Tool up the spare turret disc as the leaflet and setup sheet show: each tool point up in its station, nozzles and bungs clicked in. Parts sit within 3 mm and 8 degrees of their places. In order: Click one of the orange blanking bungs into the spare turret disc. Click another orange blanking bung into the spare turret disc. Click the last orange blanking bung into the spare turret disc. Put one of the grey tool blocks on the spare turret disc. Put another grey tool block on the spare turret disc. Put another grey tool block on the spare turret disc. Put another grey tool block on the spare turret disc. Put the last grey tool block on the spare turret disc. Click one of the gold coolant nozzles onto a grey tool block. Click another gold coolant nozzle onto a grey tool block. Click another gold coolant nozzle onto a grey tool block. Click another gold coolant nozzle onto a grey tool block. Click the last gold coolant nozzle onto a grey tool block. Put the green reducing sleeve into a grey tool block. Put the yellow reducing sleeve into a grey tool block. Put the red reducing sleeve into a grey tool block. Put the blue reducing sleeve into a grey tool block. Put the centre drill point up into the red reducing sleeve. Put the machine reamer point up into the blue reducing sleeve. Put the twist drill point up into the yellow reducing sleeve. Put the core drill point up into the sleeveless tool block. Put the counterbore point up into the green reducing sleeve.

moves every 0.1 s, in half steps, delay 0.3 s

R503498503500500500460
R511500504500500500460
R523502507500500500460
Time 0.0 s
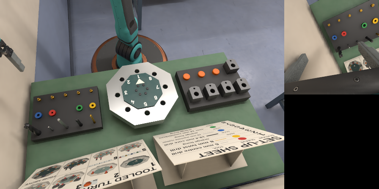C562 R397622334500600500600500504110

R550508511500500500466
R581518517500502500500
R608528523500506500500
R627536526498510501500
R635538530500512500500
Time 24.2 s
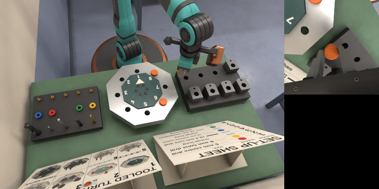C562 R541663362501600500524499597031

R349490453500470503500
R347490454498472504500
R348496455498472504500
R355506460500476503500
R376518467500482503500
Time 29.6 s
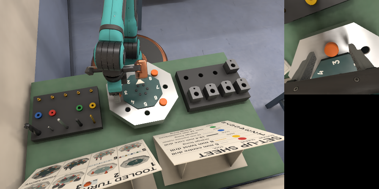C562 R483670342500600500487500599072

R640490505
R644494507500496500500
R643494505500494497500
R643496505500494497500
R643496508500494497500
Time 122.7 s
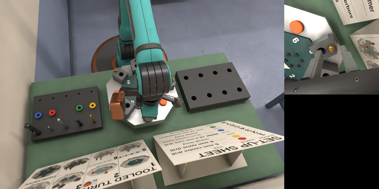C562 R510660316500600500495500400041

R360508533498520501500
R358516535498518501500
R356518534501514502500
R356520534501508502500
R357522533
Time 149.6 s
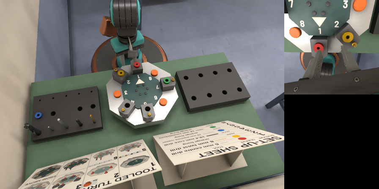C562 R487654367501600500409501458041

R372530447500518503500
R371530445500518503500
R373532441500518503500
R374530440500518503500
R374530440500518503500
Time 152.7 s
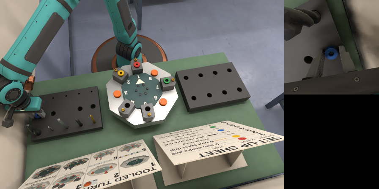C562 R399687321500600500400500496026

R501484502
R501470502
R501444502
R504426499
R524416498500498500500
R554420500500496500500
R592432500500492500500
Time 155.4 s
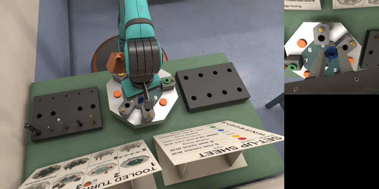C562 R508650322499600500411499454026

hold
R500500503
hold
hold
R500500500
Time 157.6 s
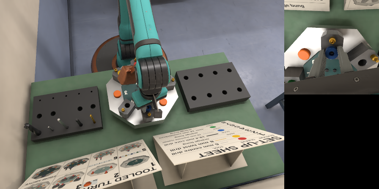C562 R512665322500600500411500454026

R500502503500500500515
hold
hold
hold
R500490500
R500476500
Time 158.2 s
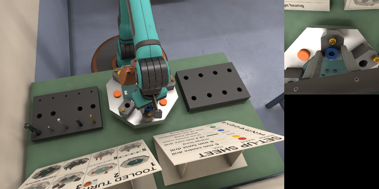C562 R512666323500600500411500454041

R485460497500500500485
R457450494
R423450488
R392462484
R373474479
R363482480
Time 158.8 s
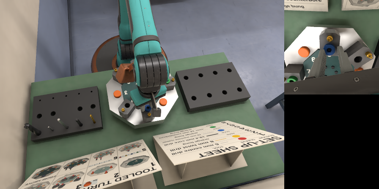C562 R508659321500600500411500454026

R360486479
R357492479
R356496480
R354496482
R357496485
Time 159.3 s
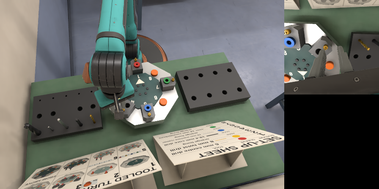C562 R479654316501600500411501454026

R359494485
R361496487
R361502484
R368522483
R381548483
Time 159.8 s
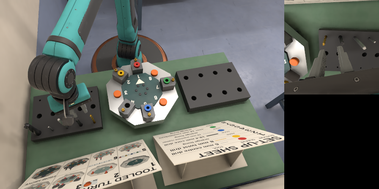C562 R447653311501600500411501454026

R407568487
R437576492
R469570497
R487552500
R497530500
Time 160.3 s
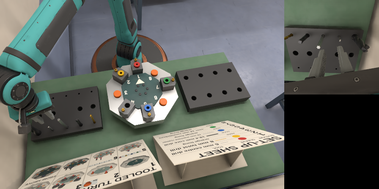C562 R420662307501600500411501454026

R500514500
hold
hold
hold
R504516502
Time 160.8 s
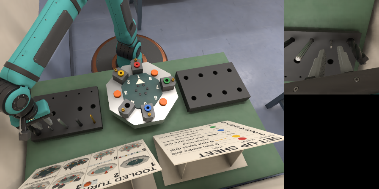C562 R417672306500600500411500454026

R506536501
R506544498
R503538497
R503522500
R503510500500500500474
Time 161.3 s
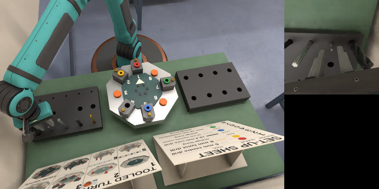C562 R417677306500600500411500454026

hold
hold
hold
R501494502
R503482503
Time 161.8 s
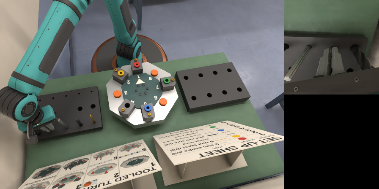C562 R417681306500600500411500454005

R503466503
R504442502
R506422501
R517410515
R532410533
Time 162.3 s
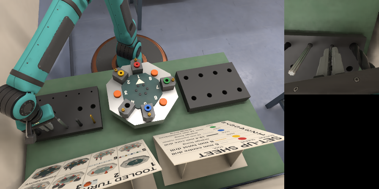C562 R418676306500600500411500454005

R561422559
R587436579
R607450588
R617460591
R620468588
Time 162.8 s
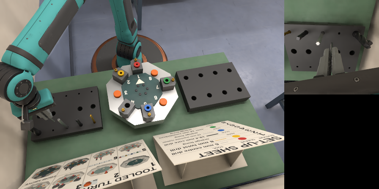C562 R427658315500600500411500454005

R620474588
R621474590
R624474593
R621474593
R615472592
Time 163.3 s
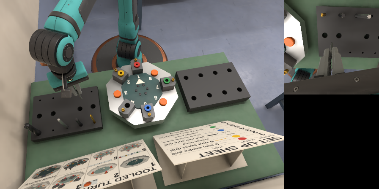C562 R453651335500600500411499454005

R615470592
R617470594
R617474594
R613484592
R597500579
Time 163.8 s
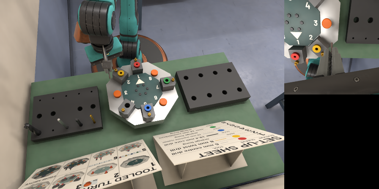C562 R480644356499600500411499454005

R577518564
R550526539
R528526521
R512516508
hold
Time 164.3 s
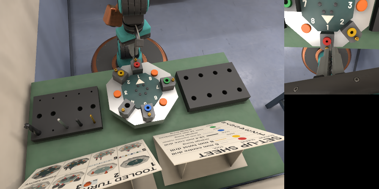C562 R500645373500600500411500454005

hold
hold
R499502498
R497506497
R497508497
R497506500
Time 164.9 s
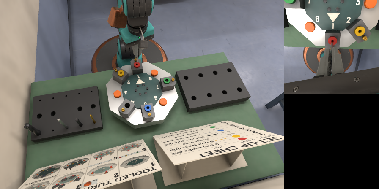C562 R501648374500600500411500454005

R498506501
R500506503
R500506503
R498506504
R497512503
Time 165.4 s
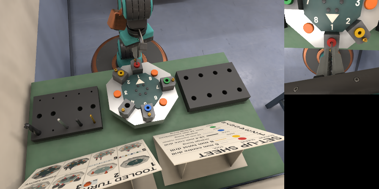C562 R501650373500600500411500454005

R498522504
R500528503
R501528504
R501528504
R501526504
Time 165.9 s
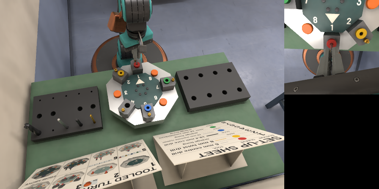C562 R501654373501600500411501454005

R500522503
R498518501
R498510501
hold
hold
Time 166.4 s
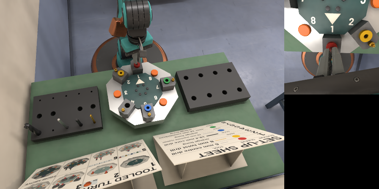C562 R501660374500600500411500454005

R498500501498500501521
hold
hold
hold
R501490502
R501478502
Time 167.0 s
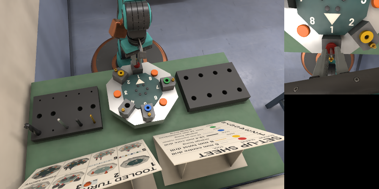C562 R501660374500600500411500454026

R492460493
R476444480
R450446458
R423462433
R400484414
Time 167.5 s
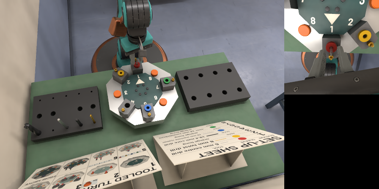C562 R500656373500600499411500454026

R388496406
R385506405
R387510408
R389512404
R390508399
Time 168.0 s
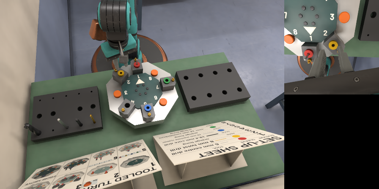C562 R481650355501600500411501454026

R389508397
R390510399
R391512403
R394516403
R403518411
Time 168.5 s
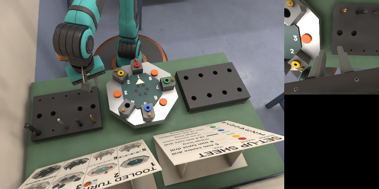C562 R456652332501600500411501454026

R420522423
R443522446
R466522468
R484516487
hold
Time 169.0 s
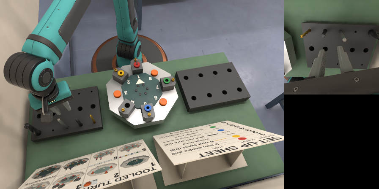C562 R434656312501600500411501454026

R500502500
hold
hold
hold
R501522502
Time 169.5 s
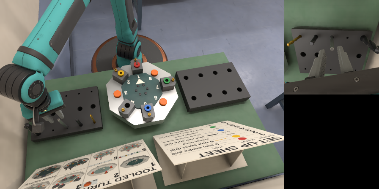C562 R431659309500600500411500454026

R500544503
R501552504
R501538504
R502520506
R501508504500500500474
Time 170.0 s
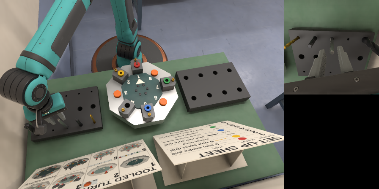C562 R431666309500600500411500454026

hold
hold
hold
R501496502
R501486502
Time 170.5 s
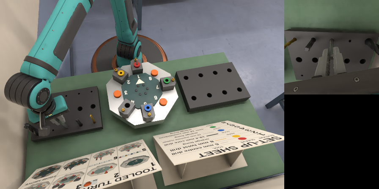C562 R431669309500600500411500454009

R501470502
R503446503
R504426505
R509412505
R519402505
R546400506
R577404510
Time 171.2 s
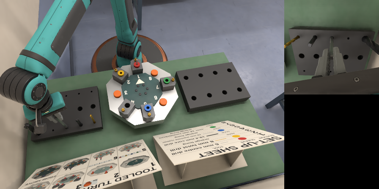C562 R431659309500600500411500454009

R608424516
R627444521
R636464522
R638472522
R639474519
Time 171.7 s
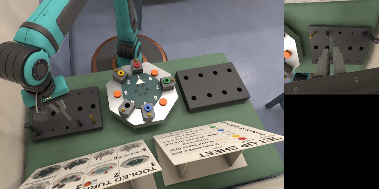C562 R446639311500600500411499454009

R639474519
R640476521
R640478523
R637480526
R631486525
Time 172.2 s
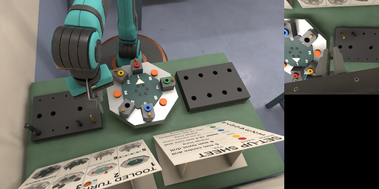C562 R477633316499600500411499454009

R614502521
R593518517
R560528511
R531526506
R510516502
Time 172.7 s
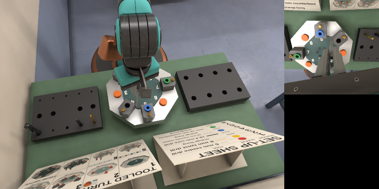C562 R506630322499600499411499454009

hold
hold
hold
R500504500
R500508500
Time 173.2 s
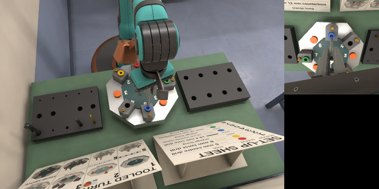C562 R512635323500600500411500454009

R500510500
R500508503
R500506503
R500504503
R498504501
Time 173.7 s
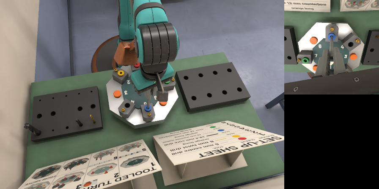C562 R512637322500600500411500454009

R498506501
R500514503
R501522502
R501526502
R503526500
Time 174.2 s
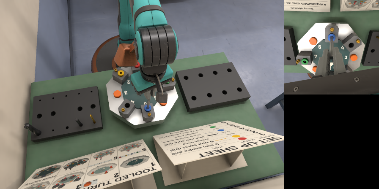C562 R512639322500600500411500454009

R501526502
R501528502
R498524501
R498516501
R498508501
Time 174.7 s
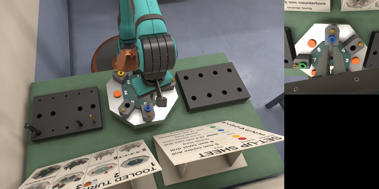C562 R513646322500600500411500454009

hold
hold
R500500503500500500517
hold
hold
hold
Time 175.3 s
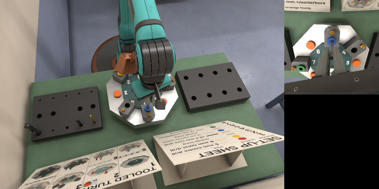C562 R513648322500600500411500454009

R498494501
R501482502
R498466501
R488444502
R467434501
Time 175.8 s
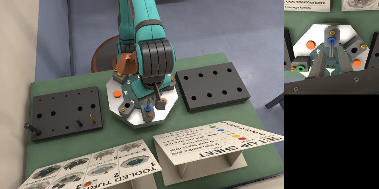C562 R513648322500600500411500454026

R432458496500504500500
R397496490500508500500
R376530487500512500500
R372544488500512500500
R377550491498512501500
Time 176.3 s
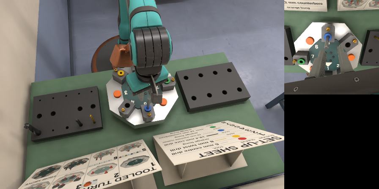C562 R505638321500600500411500455026

R383550492500512503500
R387554494500514503500
R390558494500512503500
R403560494498510501500
R421554492498508501500
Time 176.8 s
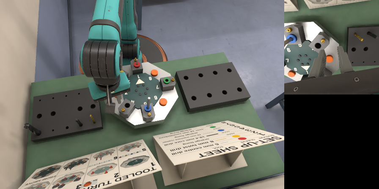C562 R477648318501600500407501463026

R448544493
R472532494
R490516498501500502500
R497504500
hold
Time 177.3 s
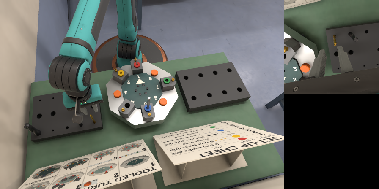C562 R459661316501600499405501470026

hold
hold
R503522500
R504544499
R503552500
R501542502
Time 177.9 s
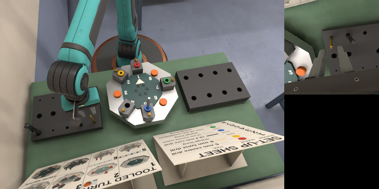C562 R458663315500600500405500470026

R500524503
R501512502500500500474
hold
hold
hold
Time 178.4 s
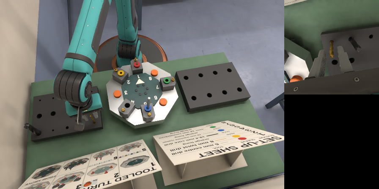C562 R458672315500600500405500470020

R501496502
R501486502
R501470502
R500446503
R502428506
R512416524
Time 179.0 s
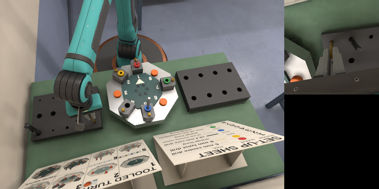C562 R458670315500600500405500470007

R526414545
R543422576
R556432598
R566440614
R570440618500500500500
